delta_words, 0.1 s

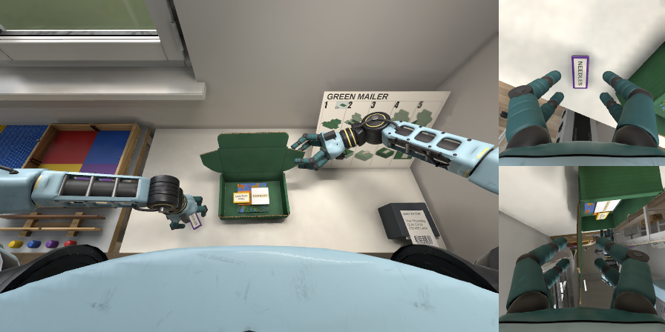R 161 518 311, -84 53 -8, 3 -10 -99, 40, tips 19 -28 131, 19 28 131, -19 28 131, -19 -28 131. L -199 630 144, 0 100 0, 86 0 51, 57, tips 19 37 131, 19 -37 131, -19 -37 131, -19 37 131. Base. Head 0 62. Camera 1472, 0 88 47, 100 0 0

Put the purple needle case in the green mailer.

R right 0 close 1t500500500i500500499m500500500r500500500 L left 5 down 30 near 2 tipaway 0 open 1t500500500i500500500m500500500r500500500 B500500500
